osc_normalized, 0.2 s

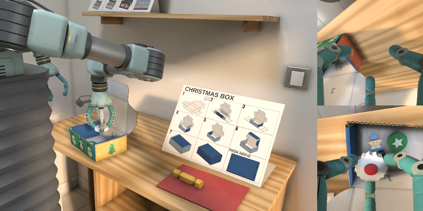R 430 -62 123, -1 -1 -100, 65 76 -1, 46, tips 0 -29 146, 28 16 146, -27 16 146. L 442 244 191, 12 -22 -97, 11 97 -20, 66, tips 0 41 147, 36 -20 147, -35 -20 147. Base. Camera -270 -809 540, 79 53 -31, 57 -82 3

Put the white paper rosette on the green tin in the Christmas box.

[0.016, 0.218, -0.046, 0.000, 0.000, 0.000, 0.56, 0.000, 0.000, 0.000, 0.000, 0.000, 0.000, 0.000, 0.000, 0.000, 0.000, 0.003, 0.000, 0.000, 0.000, 0.000, 0.06, 0.000, 0.000, 0.000, 0.000, 0.000, 0.000, 0.000, 0.000, 0.000, 0.000, 0.000, 0.000]
